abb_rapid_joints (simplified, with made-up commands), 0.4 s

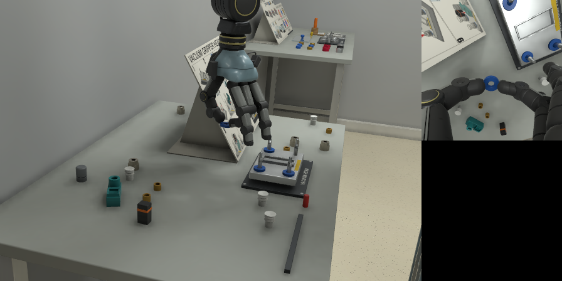R joints -31 70 -8 125 -27 -18 -105, 439 150 129, 1 0 -100, -93 36 0, 19, tips 0 -23 158, 30 95 176, 0 19 161, -30 95 176. Torso joints 911. Base. Camera 49 1141 488, 37 -86 -35, -91 -41 5
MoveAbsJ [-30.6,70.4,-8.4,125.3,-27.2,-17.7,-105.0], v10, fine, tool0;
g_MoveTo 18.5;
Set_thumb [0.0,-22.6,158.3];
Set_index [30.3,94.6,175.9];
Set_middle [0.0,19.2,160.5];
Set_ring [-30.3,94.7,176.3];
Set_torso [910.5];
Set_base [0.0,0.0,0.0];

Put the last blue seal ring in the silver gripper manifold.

MoveAbsJ [-32.3,75.0,-13.1,135.1,-24.3,-32.0,-109.2], v300, fine, tool0;
g_MoveTo 3.6;
Set_thumb [0.0,-15.7,155.1];
Set_index [30.3,94.9,175.9];
Set_middle [0.0,9.2,155.5];
Set_ring [-30.3,94.8,176.3];
Set_torso [909.0];
Set_base [0.1,0.0,0.0];
